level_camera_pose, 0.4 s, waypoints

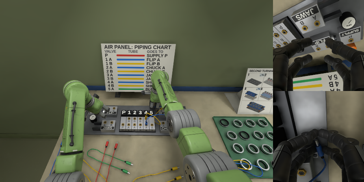R 114 717 551, -5 100 0, 7 0 100, 0, tips 19 -6 146, 18 7 146, -18 14 146, -18 -12 147. L -189 594 421, 15 94 31, -91 0 42, 22, tips 18 19 147, 18 -19 146, -18 -19 146, -18 19 146. Base. Head 0 46. Camera 743, 0 72 70, 100 0 0
R528679388495600500507500600000t500500500i500500500m500500500r500500500 L453649355515594531409500542022t500500500i500500500m500500500r500500500 B500500500 E500500

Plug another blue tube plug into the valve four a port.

R525679387495600500507500600001t500503499i500495498m500494498r500507498 L453649355515594531409500542021i500499500 E500503
